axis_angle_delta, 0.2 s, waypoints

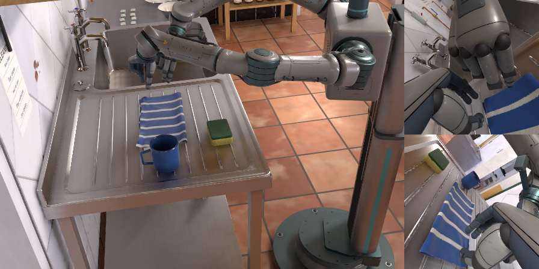R 662 96 982, 30 19 -94, -7 98 18, 26, tips 15 27 122, 24 68 123, 6 68 123, -8 31 78, -18 32 71. L 725 147 986, 12 6 -99, -48 88 -1, 25, tips 15 -27 122, 24 -68 123, 6 -68 123, -9 -31 78, -18 -32 70. Camera 295 1423 1720, 16 -79 -59, -99 -15 -5

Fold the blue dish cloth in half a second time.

right position: -0.3 -0.2 0.0; rotation: -0.60 -0.16 0.79 7.2; gripper: 2.6; thumb: 0.0 0.0 0.0; index: 0.0 0.0 0.0; middle: 0.0 0.0 0.0; ring: -0.1 0.0 0.0; little: 0.0 0.0 0.0
left position: 0.6 -1.4 -0.1; rotation: 0.04 -0.29 -0.96 5.8; thumb: 0.0 0.0 0.0; index: 0.0 0.0 0.0; middle: 0.0 0.0 0.0; ring: 0.0 0.0 0.0; little: 0.1 -0.1 0.0
